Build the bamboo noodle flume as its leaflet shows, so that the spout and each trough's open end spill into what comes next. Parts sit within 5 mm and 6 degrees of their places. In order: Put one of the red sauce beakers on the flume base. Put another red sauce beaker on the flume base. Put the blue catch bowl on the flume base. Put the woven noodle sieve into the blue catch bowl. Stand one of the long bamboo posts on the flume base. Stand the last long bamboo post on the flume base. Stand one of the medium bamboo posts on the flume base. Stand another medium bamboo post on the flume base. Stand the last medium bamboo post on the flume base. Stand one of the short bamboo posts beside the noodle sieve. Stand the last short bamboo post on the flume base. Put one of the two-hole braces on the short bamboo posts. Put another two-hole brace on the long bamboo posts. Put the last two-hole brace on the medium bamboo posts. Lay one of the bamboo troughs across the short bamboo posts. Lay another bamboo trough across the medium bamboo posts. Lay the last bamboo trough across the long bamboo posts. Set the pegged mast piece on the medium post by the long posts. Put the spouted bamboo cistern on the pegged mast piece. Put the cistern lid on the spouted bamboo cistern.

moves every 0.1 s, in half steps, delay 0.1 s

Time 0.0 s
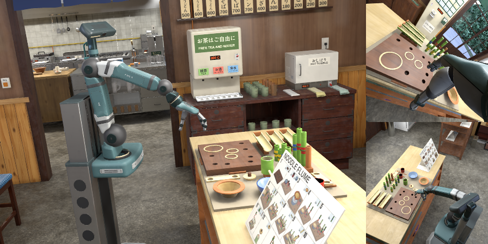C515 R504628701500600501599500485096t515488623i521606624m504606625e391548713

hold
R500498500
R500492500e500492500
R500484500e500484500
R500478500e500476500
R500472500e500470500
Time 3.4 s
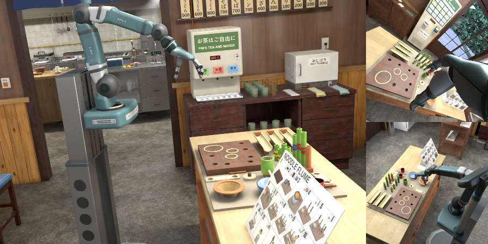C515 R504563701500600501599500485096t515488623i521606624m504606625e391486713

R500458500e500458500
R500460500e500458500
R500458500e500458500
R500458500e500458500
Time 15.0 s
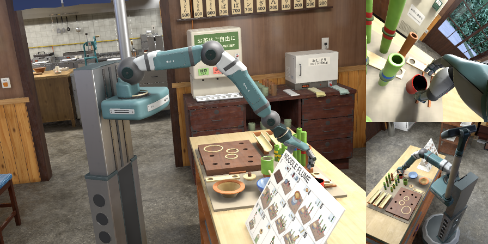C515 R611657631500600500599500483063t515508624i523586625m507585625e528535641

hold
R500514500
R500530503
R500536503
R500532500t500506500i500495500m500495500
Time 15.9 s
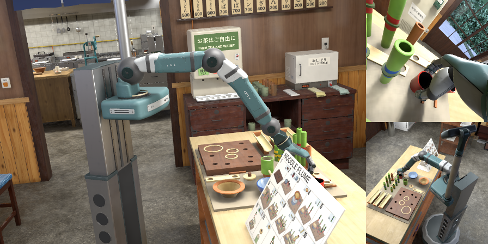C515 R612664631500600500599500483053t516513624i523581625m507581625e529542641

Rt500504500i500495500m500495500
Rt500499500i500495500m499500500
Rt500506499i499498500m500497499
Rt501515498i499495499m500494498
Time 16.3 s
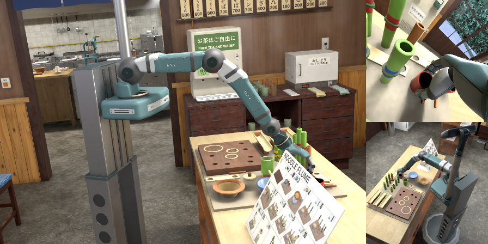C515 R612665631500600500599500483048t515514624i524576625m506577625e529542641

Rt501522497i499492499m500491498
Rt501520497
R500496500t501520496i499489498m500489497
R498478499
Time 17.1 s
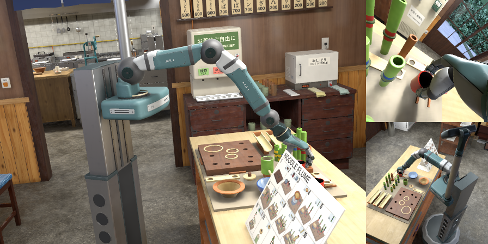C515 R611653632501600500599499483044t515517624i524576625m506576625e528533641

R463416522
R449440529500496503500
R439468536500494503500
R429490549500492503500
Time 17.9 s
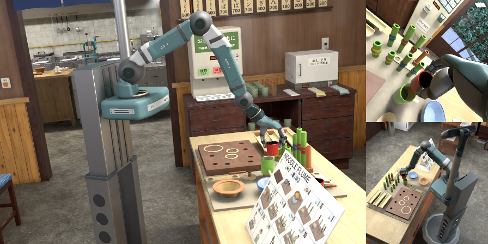C515 R585638649501600500600499494044t515517624i524576625m506576625e520506649

R435510584500484503500
R437510588502482501500
R440510590500480500500
R444510591500478500500
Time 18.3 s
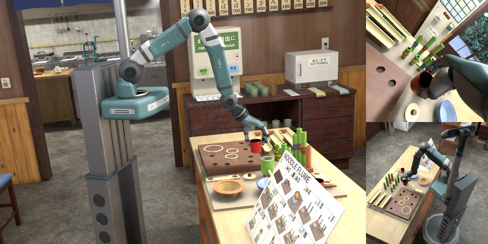C515 R570640669500600500600500509044t515517624i524576625m506576625e518503661

R446510595502478501500
R449508598502478501500
R454508598502476501500
R461510602500474500500
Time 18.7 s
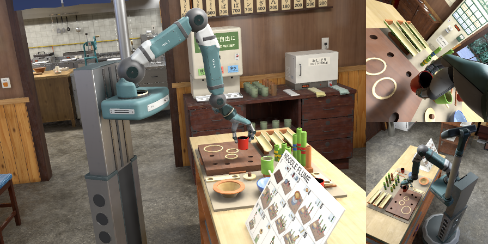C515 R560642687500600500597500524044t515517624i524576625m506576625e516503670

R469510605500474500500
R475516604502476501500
R481524599502478501500
R487534576500484500500
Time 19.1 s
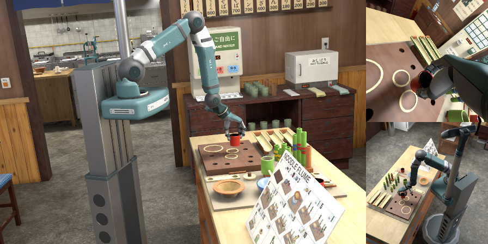C515 R553645708500600500591500541044t515517624i524576625m506576625e514505684

R492542549500490500500
R495534526
R497522510501498498500
hold
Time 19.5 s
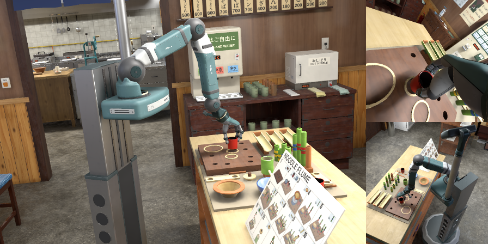C515 R552653717500600500588500548044t515517624i524576625m506576625e514513692

R499502502
hold
hold
R498506499502502501500
R498514499503504502500t503520496m499490498
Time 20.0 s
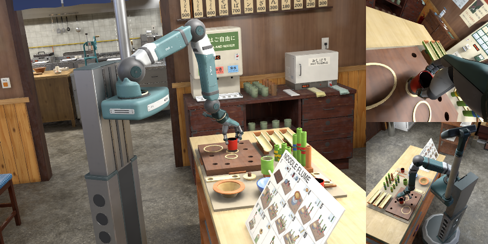C515 R552654717500600500588500547044t515517624i524576625m506576625e515515692

R498518499
R498518499
R498512499
hold
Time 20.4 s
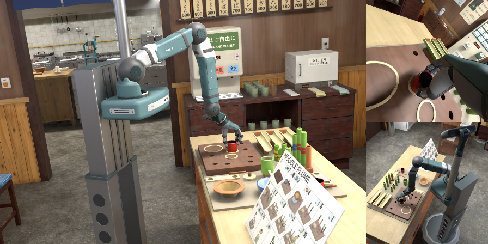C515 R552657717499600501589500546044t517517624i524576625m505575625e516518693

hold
R500500500t500510498i500495499m500496499
R500498500t499500500i500499500m500499500
Rt500498500i500502500m500502500
Rt500496500i500504500m500504500
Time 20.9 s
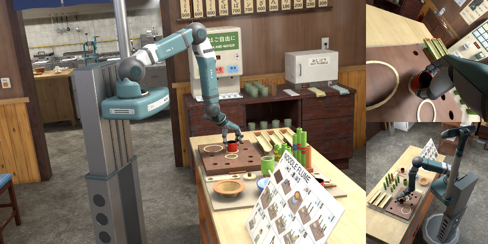C515 R552657717499600501589500546046t516515624i524577625m505576625e516518693

Rt500491500i500511500m500512500
Rt499490500i500511500m501512500
Rt499493500i500507500m501508500
R500494500t499498500
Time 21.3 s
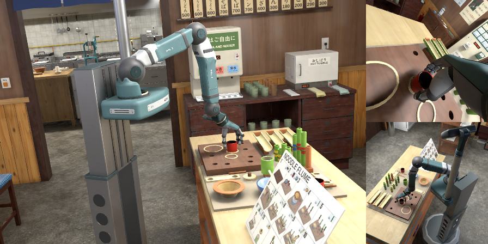C515 R552657717499600501589500546066t516506624i524587625m506587625e516517693

R500476500
R501456496500502500500
R503446487500504500500
R504446472500506500500i500499500m500499500
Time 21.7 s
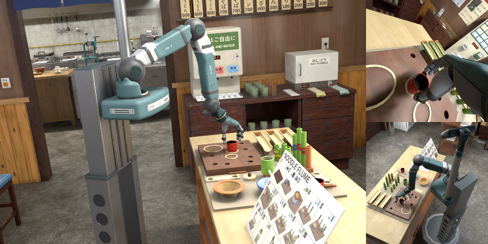C515 R552649716500600501589500545068t515505624i524588625m506588625e513510691

R510458445500512500500
R515474418499518502500t500502500
R521490402499524502500t500507500i500497500m500498500
R525500393500526500500t500501500i500499500m500499500
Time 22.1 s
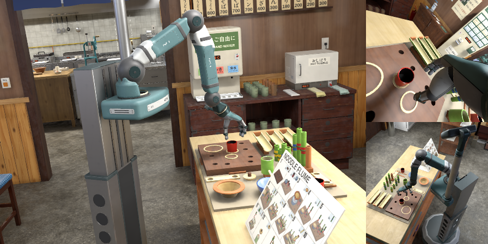C515 R554643703499600501593500536066t515506624i524587625m506587625e513504684

R531504392498526499500t500501500i500499500m500499500
R535506393498526499500t500498500m500499500
R542506394499524502500
R547504394499524502500
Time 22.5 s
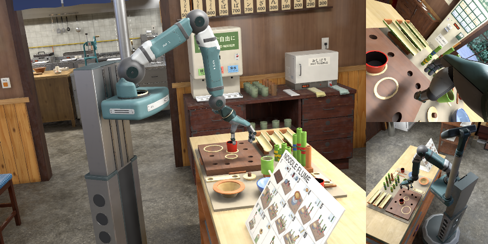C515 R561644681500600501599500517063t515508624i524586625m506586625e517504671

R550504397498524499500
R551504398498522499500
R553504399498520499500
R555504401498520499500
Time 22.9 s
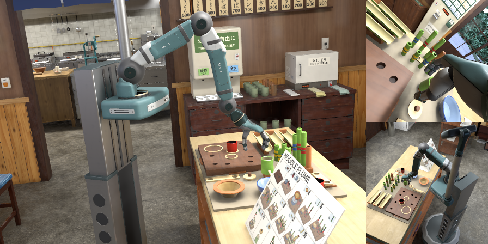C515 R573645660500600501600500500063t515508624i524586625m506586625e520507657

R558504403498518499500
R559504404498518499500
R561504405498516499500
R562504407500514500500
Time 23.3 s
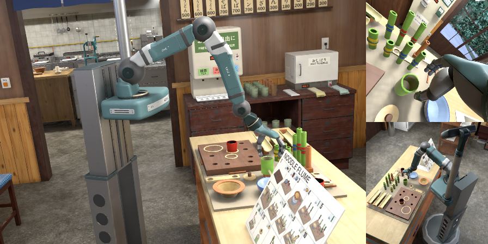C515 R586646640500600501599500486063t515508624i524586625m506586625e522511646

R566504409500514500500
R568504413498512499500
R574504418498510499500
R577506423498508499500
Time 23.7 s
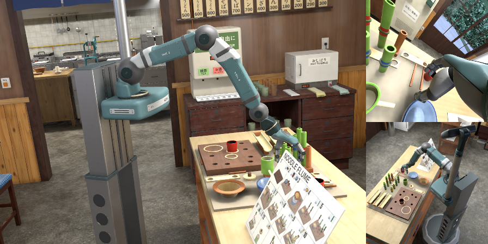C515 R600647622499600500597501476063t515508624i524586625m506586625e524519637

R581512429498508499500
R575520437498506499500
R559534450498504499500
R540542468500502497500
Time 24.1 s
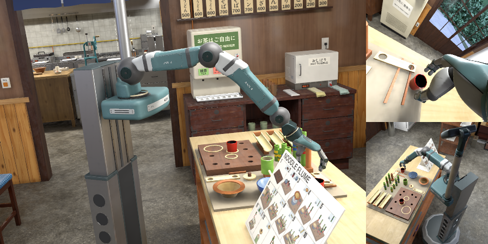C515 R617650607499600500596501471063t515508624i524586625m506586625e526535631

R519534485500502497500
R506520495
R500508500
hold
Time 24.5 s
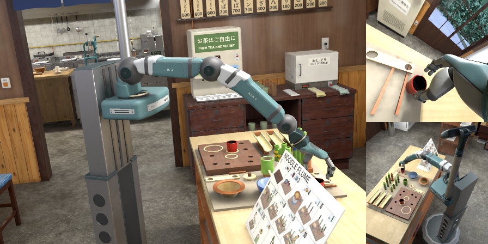C515 R621656604499600500595501470063t515508624i524586625m506586625e527549630

R502500501
hold
hold
R500516500
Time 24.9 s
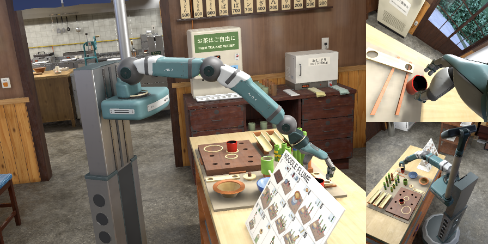C515 R621657604500600500595500470063t515508624i524586625m506586625e527549630

R500532500
R500538500
R500532500t500505500i500494500m500495500
R500522500
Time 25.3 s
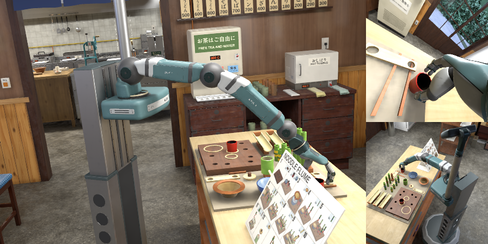C515 R621663604500600500595500470063t515508624i524586625m506586625e526555630

Rm500495500
R500502500t500504500i500495500m500495500
Rt500504500i500495500m500495500
Rt500504500i500495500m500495500
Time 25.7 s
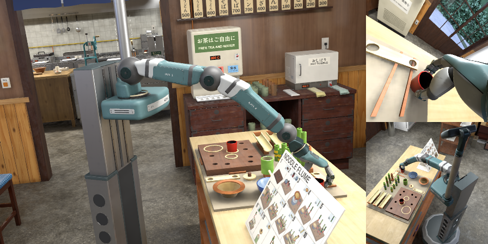C515 R621665604500600500595500470051t515513624i524579625m506579625e526558630

Rt500504500i500495500m500495500
Ri500499500m500498500
Rt501512499i499496500m500496499
Rt501519497i499493499m500493498
Rt501520496i499491498m500491497
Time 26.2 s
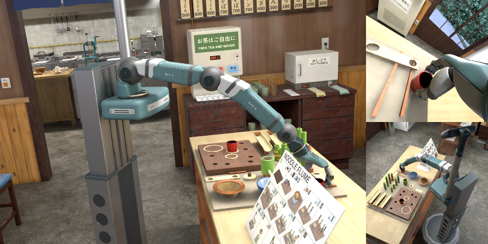C515 R621665604500600500595500470046t516515625i524576626m506576626e526558630

R500496500t501521496i499489498m500489497
R499476502m500488497
R496452505
R486428517500498500500
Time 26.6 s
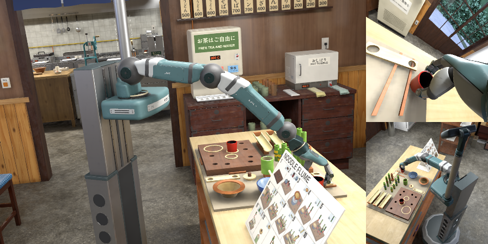C515 R621661605500600500595500470044t516516624i524575625m506576625e526555630

R473418535500496500500
R460422555500492500500
R448438571499490502500
R440458580500490503500
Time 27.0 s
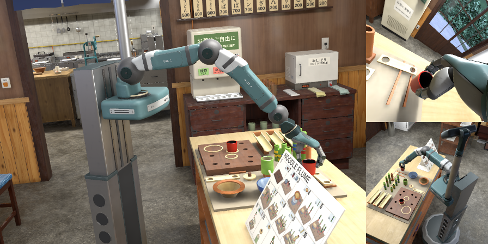C515 R614645613501600500597499474044t516516624i524575625m506576625e526533632

R436472585500490503500
R434482588502488501500
R434490591502486501500
R434496591500486503500
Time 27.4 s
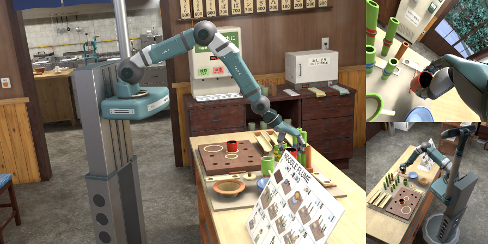C515 R600640631501600500598499482044t516516624i524575625m506576625e523515640

R434502591500484503500
R434506591502484501500
R434506591502484501500
R434508591502482501500
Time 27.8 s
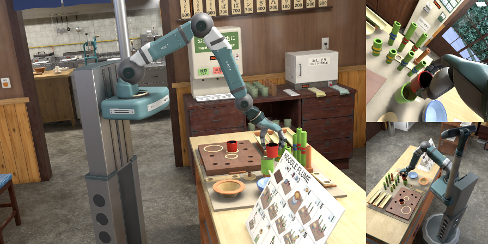C515 R585640650500600500600500494044t516516624i524575625m506576625e521508649

R434510591500482500500
R434512591500480500500
R434514591502480501500
R434516591502480501500
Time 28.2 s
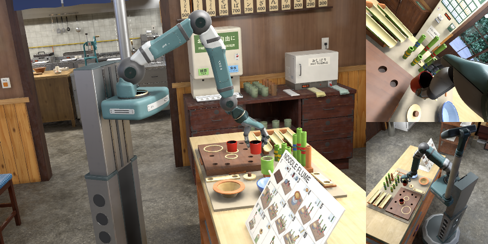C515 R571642668501600500600499508044t516516624i524575625m506576625e519505659

R434518591502478501500
R434520591500476500500
R437524588500476500500
R443530577502480501500
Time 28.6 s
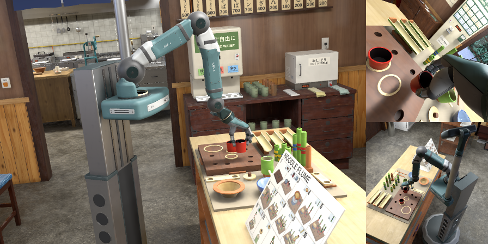C515 R557646687501600500597499525044t516516624i524575625m506576625e518506672

R455534561502484501500
R472530539500488500500
R487520520
hold
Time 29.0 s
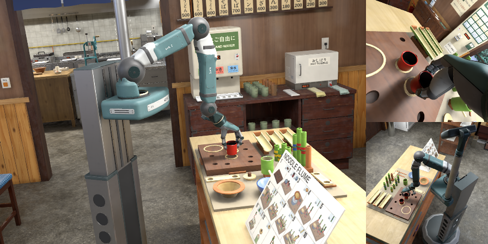C515 R549653697500600499594500535044t516516624i524575625m506576625e518512682

R499502502
hold
hold
R500508503502500501500
R500516503
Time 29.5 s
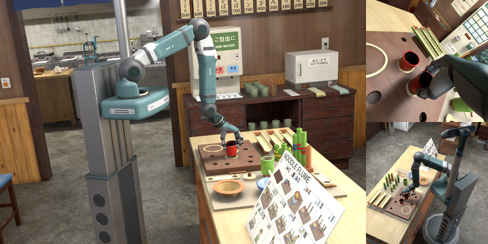C515 R548654698500600500594500535044t516516624i524575625m506576625e518513682

R500518500
R500516500500500500500
R500510500
hold
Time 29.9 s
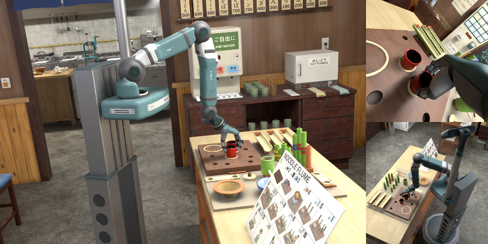C515 R548657698500600500594500535044t516516624i524575625m506576625e520516683

hold
Rt500516497i499492499m500492498
R500500500t500505500i500497500m500497500
Rt500499500i500501500m500501500
Rt500497500i500503500m500503500
Rt500496500i500505500m500505500
Rt500489500i500513500m500513500
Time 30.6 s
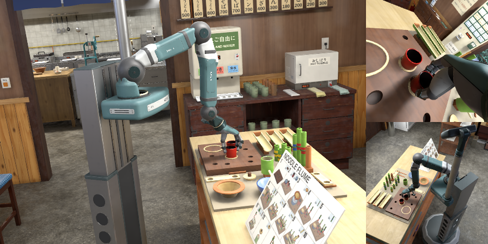C515 R548657698500600500594500535048t516514625i524577625m506577626e520517683

Rt500491500i500511500m500510500
R500494500t500495500i499507500
R500482500
R498472499
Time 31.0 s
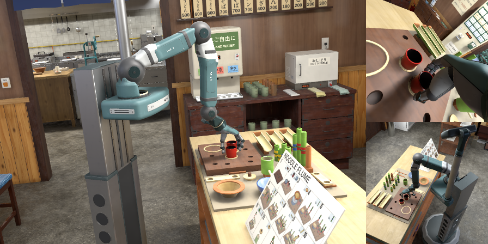C515 R548657698500600500594500535068t515505625i524588625m506588626e520516683

R498470499
R500476500
R500486500
R500496500
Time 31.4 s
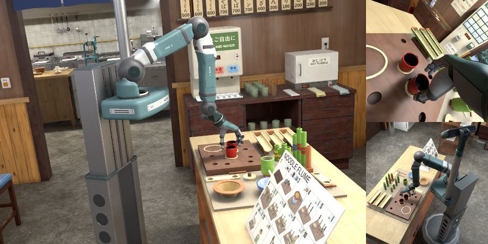C515 R548651698500600500594500535068t515505625i523588626m506588626e517511682

hold
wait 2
Rt500494500i500508498m500503499
Rt499480497i500522493m499515496
Rt499468490i498530489m499530490
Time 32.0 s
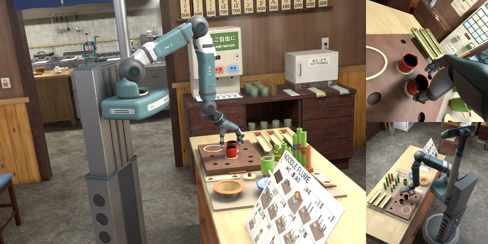C515 R548651698500600500594500535074t515502625i523592625m506590625e517510682

Rt500467485i498529487m498532488
Rt501476484i498521488m498527486
Rt500488490i499513491m499516490
Rt500495495
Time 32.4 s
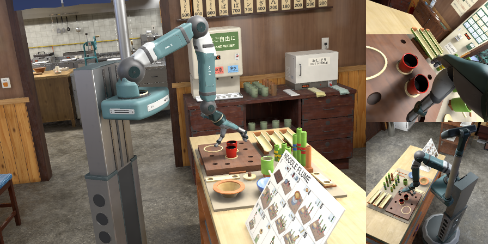C515 R548651698500600500594500535096t515465608i521627609m504628610e517510682

Rt500498498m500503498
R501500498
R504498488500504500500
R507498478500506500500
